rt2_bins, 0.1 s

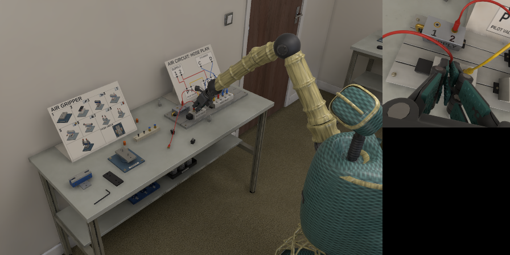R 752 -618 911, 47 -35 -81, -61 -80 0, 5. Base. Camera 533 1185 2029, 11 -81 -57, -99 -14 0

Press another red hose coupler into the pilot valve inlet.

0 128 128 126 128 128 128 255 128 128 128
